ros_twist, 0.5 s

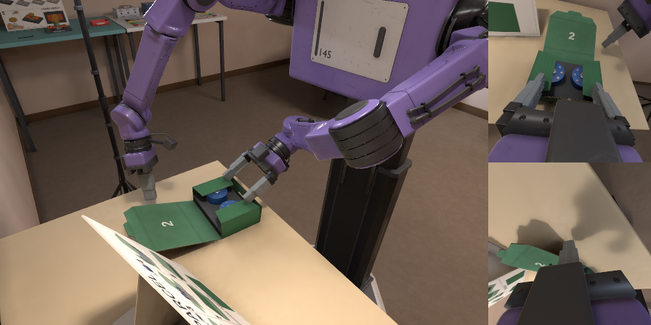R 513 -271 37, 10 32 -94, -67 -68 -30, 0. L 339 -121 66, 84 -17 -51, -19 -98 0, 94. Base. Camera 768 373 589, -55 -61 -57, -74 67 1

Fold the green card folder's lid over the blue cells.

right_twist: {linear: {x: 0.055, y: -0.012, z: -0.014}, angular: {x: 0.27, y: 0.08, z: -0.27}}
right_gripper: {position: 0.000}
left_twist: {linear: {x: 0.000, y: 0.000, z: 0.000}, angular: {x: 0.00, y: 0.00, z: 0.00}}
left_gripper: {position: 0.094}
cmd_vel: {linear: {x: 0.000, y: 0.000}, angular: {z: 0.000}}
